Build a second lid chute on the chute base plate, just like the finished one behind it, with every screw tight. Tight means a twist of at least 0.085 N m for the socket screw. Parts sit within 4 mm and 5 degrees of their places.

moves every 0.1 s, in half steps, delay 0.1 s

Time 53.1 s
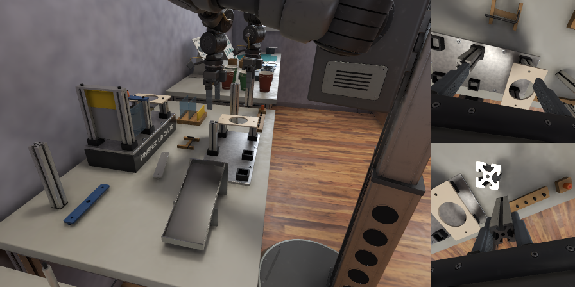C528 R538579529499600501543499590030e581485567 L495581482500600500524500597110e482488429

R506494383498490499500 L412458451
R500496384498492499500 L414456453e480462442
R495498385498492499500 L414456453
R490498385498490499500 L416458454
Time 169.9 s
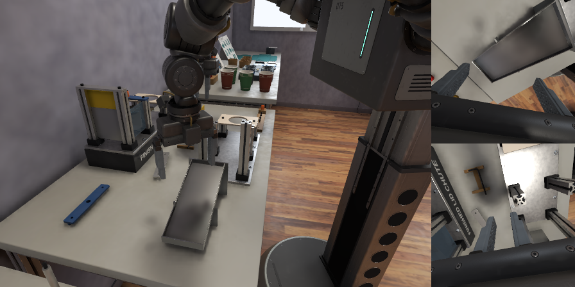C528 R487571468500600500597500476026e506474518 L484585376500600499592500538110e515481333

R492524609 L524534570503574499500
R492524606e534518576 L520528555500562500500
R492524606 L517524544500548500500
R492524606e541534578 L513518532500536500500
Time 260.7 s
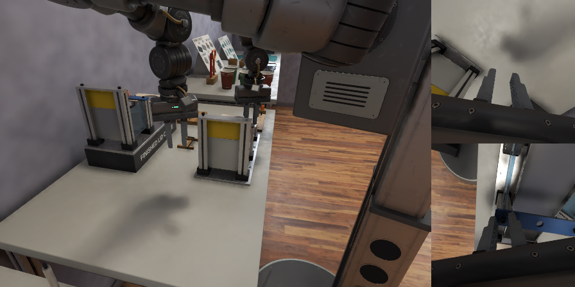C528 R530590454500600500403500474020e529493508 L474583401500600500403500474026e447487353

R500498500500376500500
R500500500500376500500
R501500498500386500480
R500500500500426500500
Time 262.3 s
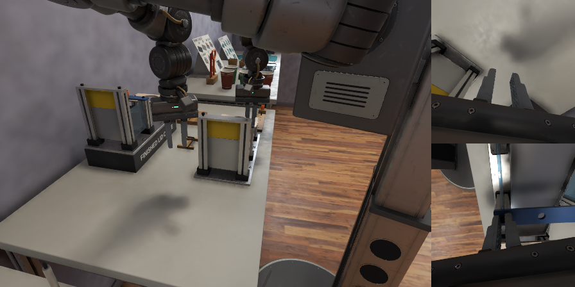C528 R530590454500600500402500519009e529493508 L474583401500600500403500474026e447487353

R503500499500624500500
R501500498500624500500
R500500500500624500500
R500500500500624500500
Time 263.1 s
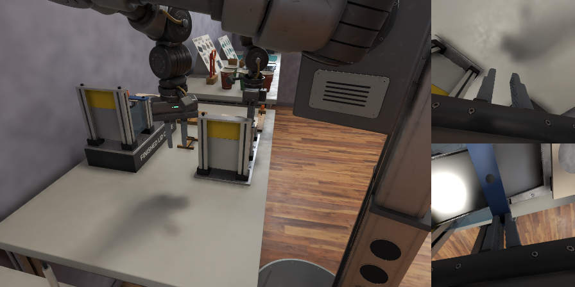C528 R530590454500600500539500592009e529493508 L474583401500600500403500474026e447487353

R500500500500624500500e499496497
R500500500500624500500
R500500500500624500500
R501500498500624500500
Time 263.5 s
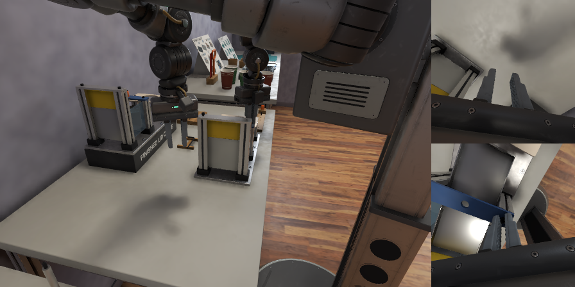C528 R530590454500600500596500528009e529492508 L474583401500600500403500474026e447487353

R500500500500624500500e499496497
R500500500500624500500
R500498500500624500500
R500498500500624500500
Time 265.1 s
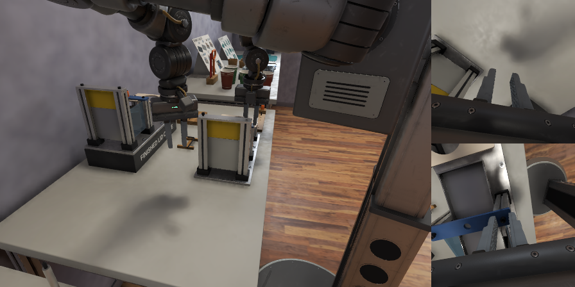C528 R530590454500600500599500484021e529493508 L474583401500600500403500474026e447487353

R502500501500376500500
R502500501500376500500
R500500500500378500500e500498500
R500500500500376500500
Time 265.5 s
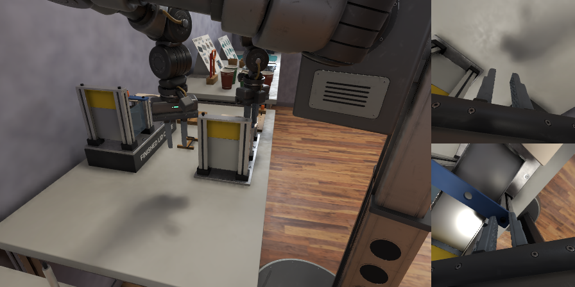C528 R530590454500600500575500566021e529493508 L474583401500600500403500474026e447487353

R500500500500374500500
R500500500500376500500
R500500500500376500500e499496497
R500498500500378500500
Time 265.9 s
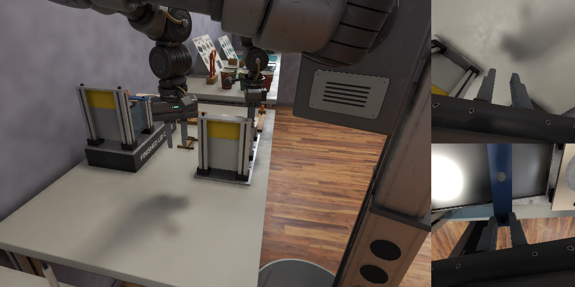C528 R530590454500600500495500600021e529494508 L474583401500600500403500474026e447487353

R500498500500376500500
R501500498500376500500
R501500498500376500500e499498502
R500500500500376500500
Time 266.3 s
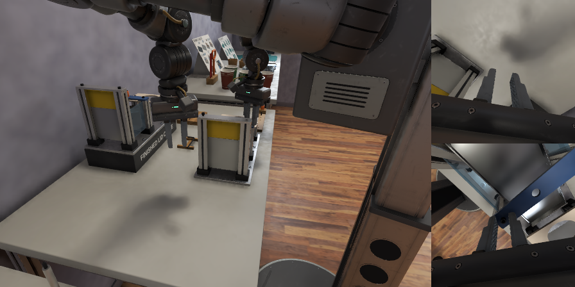C528 R530590454500600500420500560021e529493508 L474583401500600500403500474026e447487353

R499500502500376500500
R500500500500376500500
R500500500500374500500e500498500
R500500500500376500500
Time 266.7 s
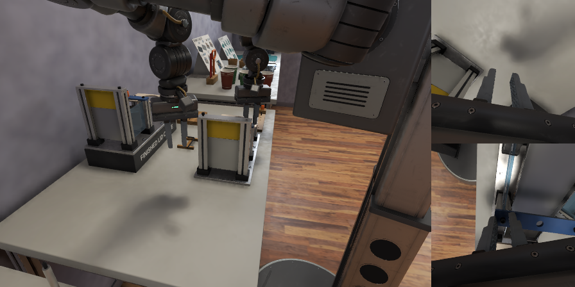C528 R530590454500600500403500475021e529494508 L474583401500600500403500474026e447487353

R500500500500376500500
R500500500500376500500
R500500500500384500479e499494497
R500500500500426500500
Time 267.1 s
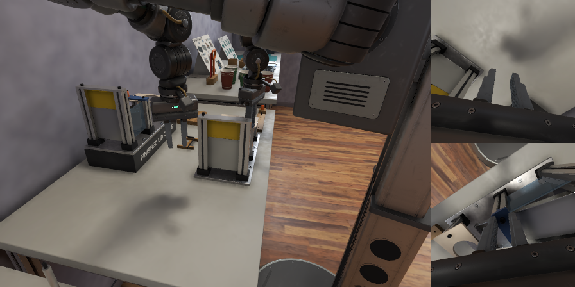C528 R530590454500600500458500409021e529494508 L474583401500600500403500474026e447487353

R500498500500468500500
hold
R503500499500508500500
R503500499500550500500
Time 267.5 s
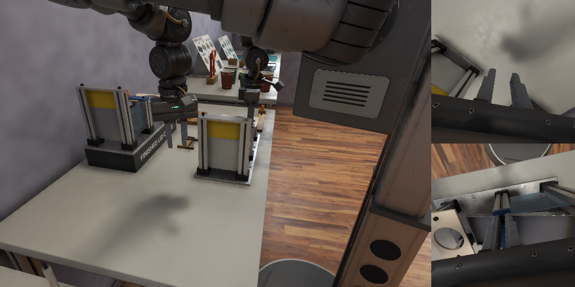C528 R530590454500600500480500402009e529493508 L474583401500600500403500474026e447487353

R500500500500596500500
R500500500500620500500
R500500500500622500500
R501500498500624500500e499494502
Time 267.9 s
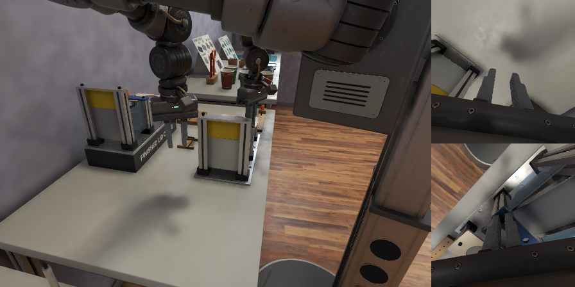C528 R530590454500600500424500436009e529493508 L474583401500600500403500474026e447487353

R501500498498624499500
R500500500500624500500
R500500500500624500500
R500500500500624500500e500496500
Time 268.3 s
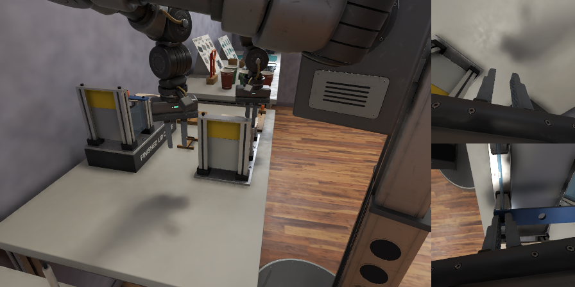C528 R530590454500600500402500519009e529493508 L474583401500600500403500474026e447487353

R500500500500624500500
R500500500500624500500
R500500500500624500500
R500500500500624500500e499494497
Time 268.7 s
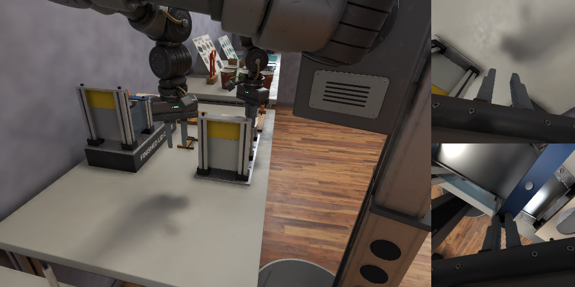C528 R530590454500600500453500588009e529493508 L474583401500600500403500474026e447487353

R501498498500624500500
R501498498500624500500
R501500498500624500500
R500500500500624500500
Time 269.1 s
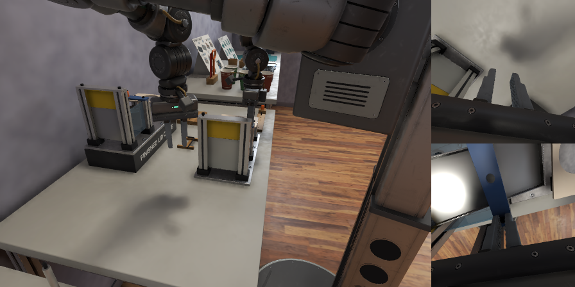C528 R530590454500600500539500592009e529493508 L474583401500600500403500474026e447487353

R500498500500624500500e500494500
R500498500500624500500
R500498500500624500500
R500500500500624500500
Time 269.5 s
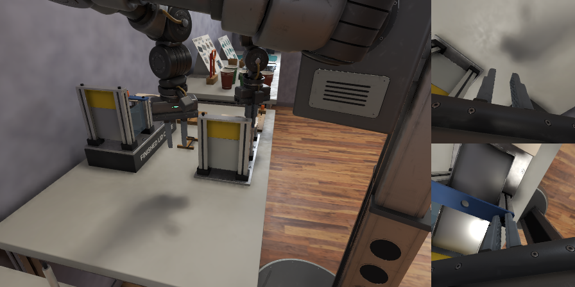C528 R530590454500600500596500528009e529492508 L474583401500600500403500474026e447487353

R500500500500624500500e499496497
R500500500500624500500
R500498500500624500500
R501498498500624500500
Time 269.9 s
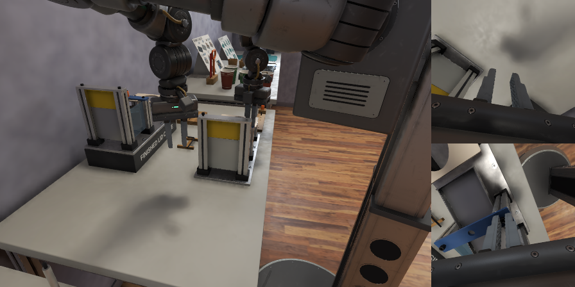C528 R530590454500600500583500444009e529492508 L474583401500600500403500474026e447487353

R502498501500616500500
R502498501500576500500e501496498
R500500500500530500500
hold
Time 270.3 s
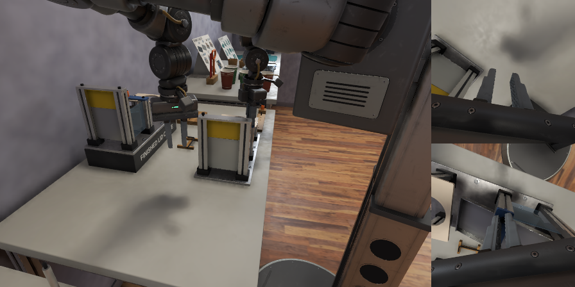C528 R530590454500600500530500405009e529493508 L474583401500600500403500474026e447487353

R501498498
hold
R500498500500492500511
R500500500500452500500
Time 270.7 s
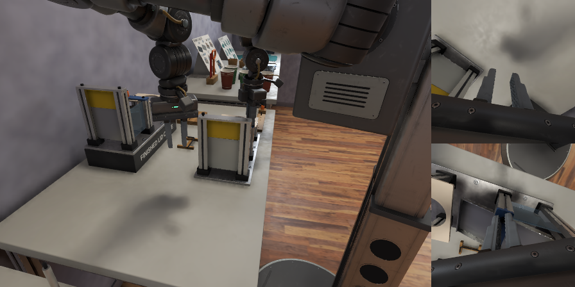C528 R530590454500600501530500405009e529493507 L474583401500600500403500474026e447487353

R500500500500406500500
R502500501500382500500e501498503
R502500501500376500500
R500500500500376500500
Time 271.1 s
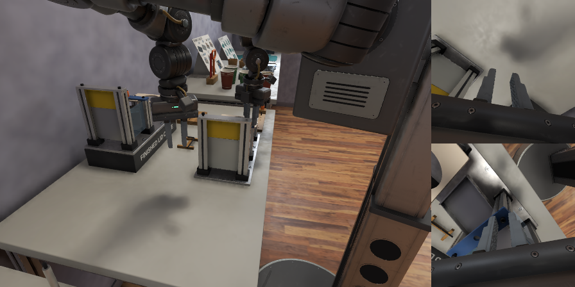C528 R530590454500600500582500442020e529493508 L474583401500600500403500474026e447487353

R501502498500374500500
R500500500500376500500e500498500
R500500500500376500500
R500498500500376500500
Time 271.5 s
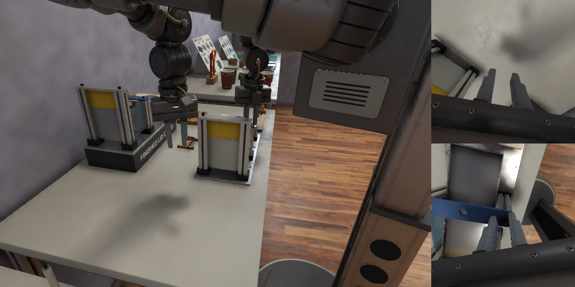C528 R530590454500600500596500528020e529493508 L474583401500600500403500474026e447487353

R500500500500376500500e501500498
R500500500500376500500
R500500500500376500500
R500498500500376500500e499500497
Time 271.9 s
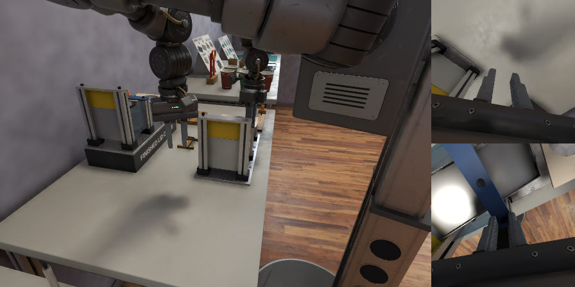C528 R530590454500600500539500592020e529493508 L474583401500600500403500474026e447487353

R500500500500376500500
R500500500500376500500
R500500500500376500500e499498497
R500500500500376500500
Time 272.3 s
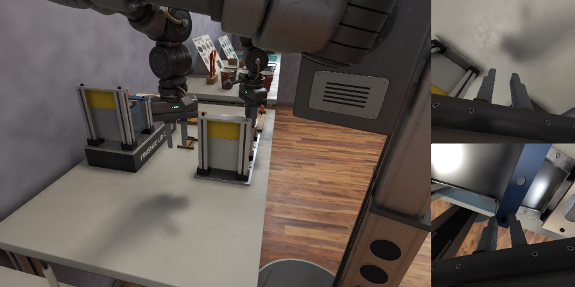C528 R530590454500600500454500589020e529494508 L474583401500600500403500474026e447487353

R500500500500374500500
R502500501500376500500
R500500500500376500500e500498500
R500500500500376500500
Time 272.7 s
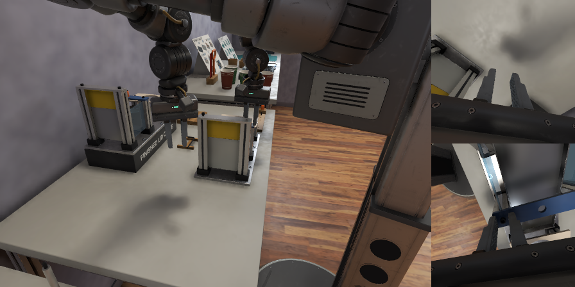C528 R530590454500600501402500519020e529494508 L474583401500600500403500474026e447487353

R500500500500376500500
R501498498500376500500e500500500
R501500498500376500500
R500500500500376500500e500496500
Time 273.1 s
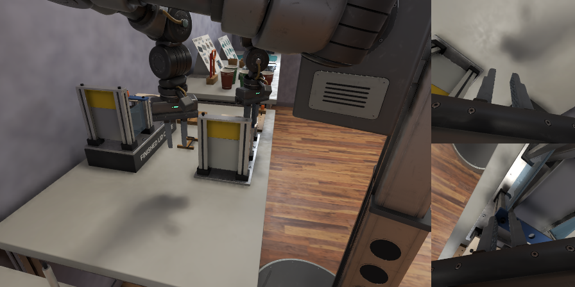C528 R530590454499600500423500436020e529494508 L474583401500600500403500474026e447487353

R500500500501384498480
R500498500501426498500
R500500500500470500500
hold
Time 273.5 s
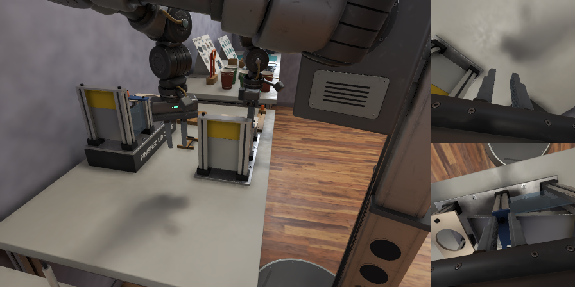C528 R530590454500600500479500402012e529493507 L474583401500600500403500474026e447487353

hold
hold
R500500500500510500500
R500500500500550500500
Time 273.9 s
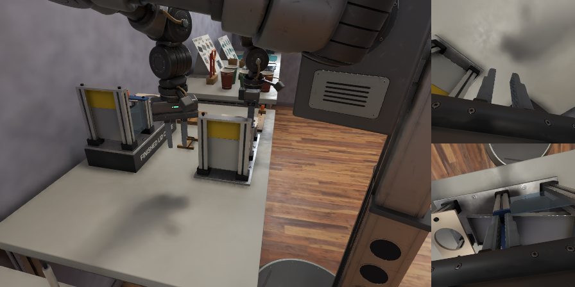C528 R530590454500600500479500402009e529493508 L474583401500600500403500474026e447487353

R500500500500594500500
R500500500500618500500e500498500
R500500500500624500500
R500500500500626500500
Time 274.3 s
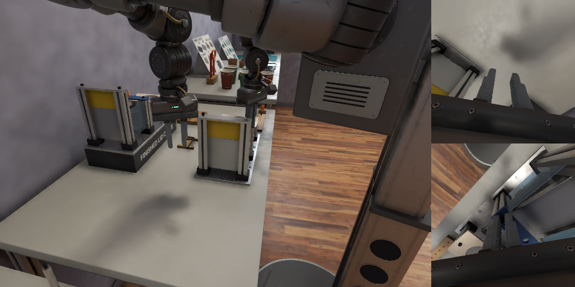C528 R530590454500600500423500436009e529494508 L474583401500600500403500474026e447487353

R500500500500624500500e500498500
R500500500500624500500
R500500500500624500500
R501500498500624500500e499500497
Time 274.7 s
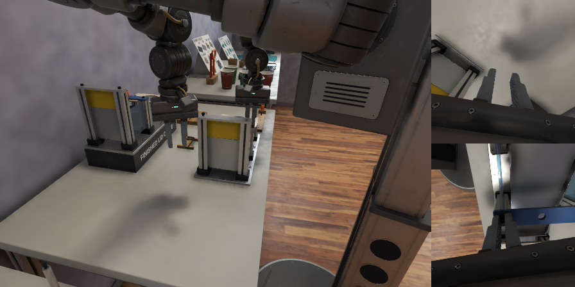C528 R530590454500600500402500519009e529493508 L474583401500600500403500474026e447487353

R501500498500624500500
R500500500500622500500
R500500500500624500500e500498500
R500500500500624500500
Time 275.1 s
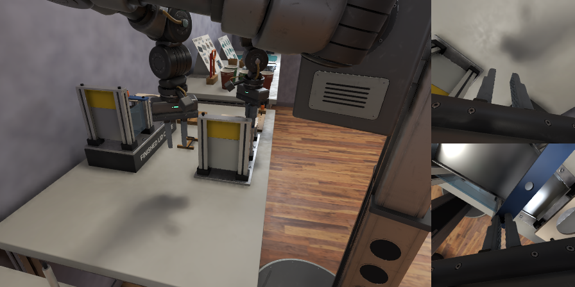C528 R530590454500600500452500588009e529494508 L474583401500600500403500474026e447487353

R500500500500626500500
R500500500500624500500e500496500
R501500498500626500500
R501500498502624501500
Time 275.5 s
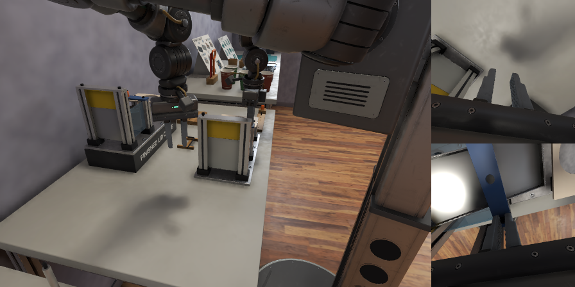C528 R530590454500600500539500592009e529493508 L474583401500600500403500474026e447487353

R501500498500624500500
R500500500500624500500
R500500500500626500500e501494503
R500498500500624500500
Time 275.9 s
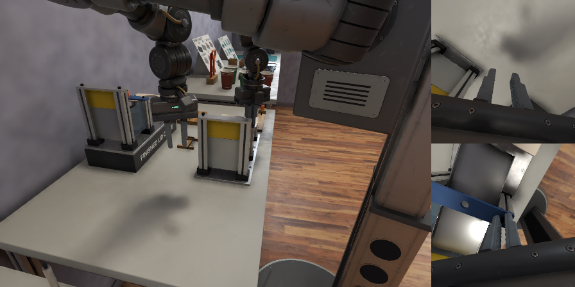C528 R530591454500600500596500528009e529494508 L474583401500600500403500474026e447487353

R500498500500624500500
R500500500500626500500
R502500501500624500500e501500498
R500498500500624500500
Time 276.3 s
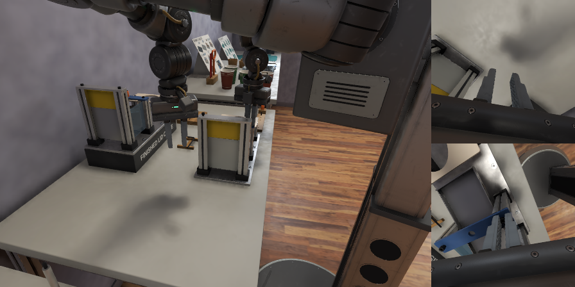C528 R530591454500600500582500442009e529493508 L474583401500600500403500474026e447487353

R500498500500614500500
R500498500500574500500
R501500498500530500500
hold
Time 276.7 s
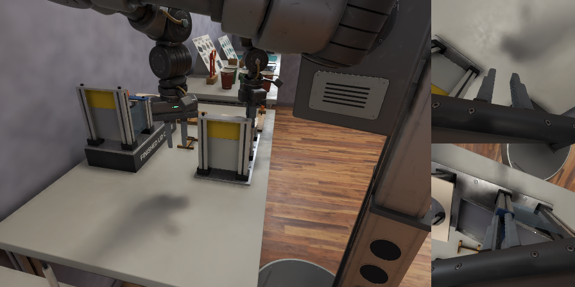C528 R530590454500600500530500405009e529493508 L474583401500600500403500474026e447487353

hold
R500500500500450500512e500496500
R500500500500402500500
R500500500500378500500
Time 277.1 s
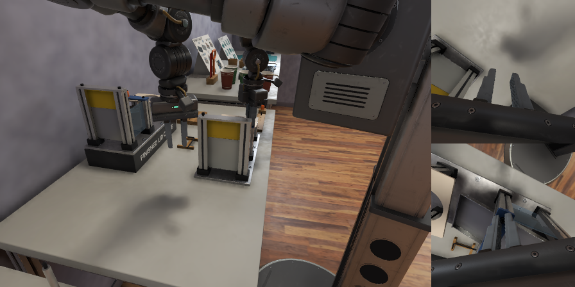C528 R530591454500600501549500413009e529493507 L474583401500600500403500474026e447487353

R502500501500378500500e501498503
R502500501500376500500
R500500500500376500500
R500502500500376500500e500500500
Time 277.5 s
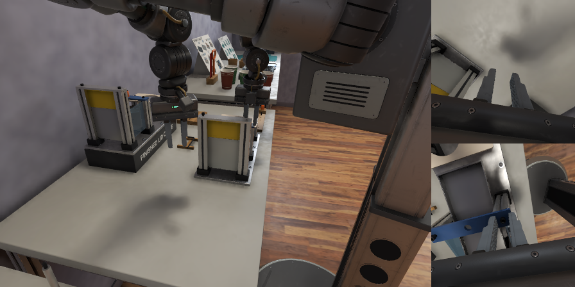C528 R530591454500600500598500482021e529493508 L474583401500600500403500474026e447487353

R500500500500376500500
R500500500500378500500
R500500500500378500500
R500500500500378500500e499500497
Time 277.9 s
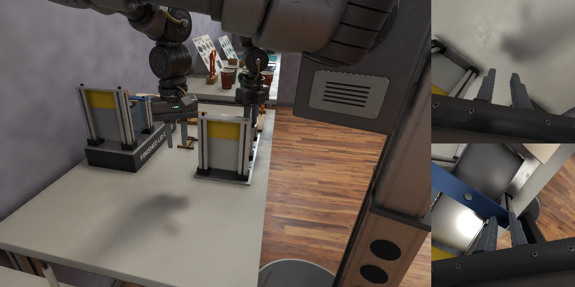C528 R530591454500600500576500565021e529493508 L474583401500600500403500474026e447487353

R500500500500378500500
R500500500500378500500
R500500500500378500500e500498500
R500500500500376500500
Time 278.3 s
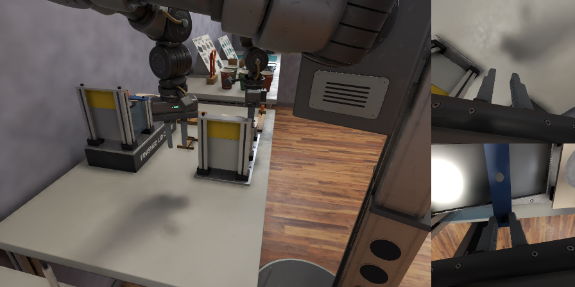C528 R530591454500600500499500600021e529494508 L474583401500600500403500474026e447487353

R500500500500376500500
R502500501500376500500
R502500501500378500500e500498500
R500500500500378500500
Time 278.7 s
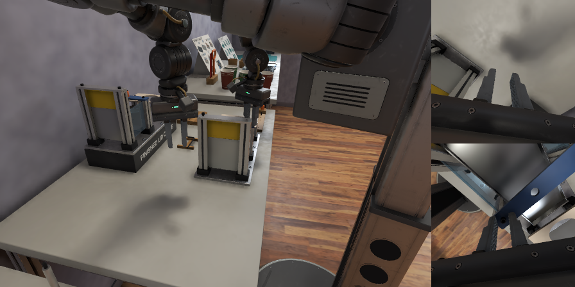C528 R530591454500600500422500563021e529494508 L474583401500600500403500474026e447487353

R500500500500376500500
R500500500500376500500e501498503
R500500500500378500500
R500500500500378500500
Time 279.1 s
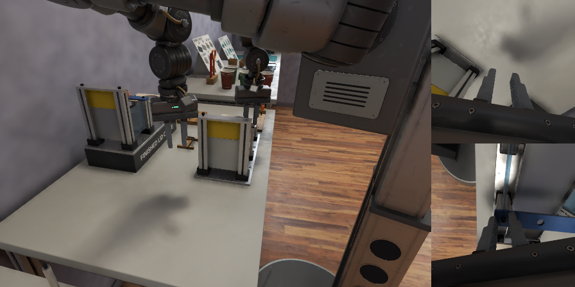C528 R530591454500600500402500479021e529493508 L474583401500600500403500474026e447487353

R501500498500378500500
R500500500500376500500e500496500
R500500500500386500480
R500500500501426498500
